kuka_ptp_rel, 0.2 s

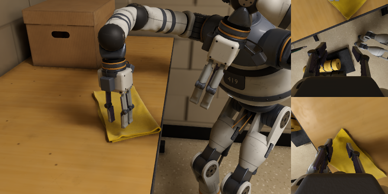R joints 130 12 78 61 -70 -86 24, 533 -54 64, 0 7 -100, 40 -91 -7, 41. L joints 146 48 89 104 -63 -90 -5, 413 152 190, 11 -24 -97, -91 -42 0, 75. Torso joints 356. Camera 901 547 494, -54 -70 -46, -79 61 0

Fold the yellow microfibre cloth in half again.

R: PTP_REL {A1 0.84, A2 0.00, A3 -1.08, A4 1.43, A5 0.57, A6 0.27, A7 8.74}
L: PTP_REL {A1 -0.04, A2 0.03, A3 -0.02, A4 0.10, A5 -0.02, A6 0.05, A7 0.05}
